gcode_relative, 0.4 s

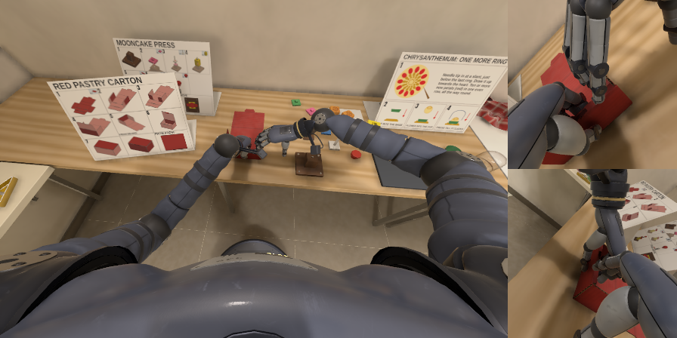R 508 -64 69, 3 24 -97, 8 97 24, 96, tips 15 -12 123, 21 106 124, 2 93 129, -12 106 121, -29 104 102. L 512 37 28, 0 -1 -100, -97 26 0, 3, tips 16 -47 121, 21 -66 125, 4 -64 125, -13 -61 121, -28 -64 109. Base. Camera 116 1 614, 50 0 -87, 0 -100 0

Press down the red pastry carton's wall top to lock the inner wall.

T1 G91 G1 X27.2 Y-4.8 Z-8.8
T1 M100 (middle) 2.4 18.6 -3.5
T2 G91 G1 X-0.1 Y-0.6 Z0.7 A0.0 B0.0 C0.0 S0.0
T2 M100 (thumb) -2.1 5.8 3.9
T2 M100 (index) 0.4 -3.1 1.6
T2 M100 (middle) 0.2 -1.4 0.4
T2 M100 (ring) -0.8 -1.1 0.2
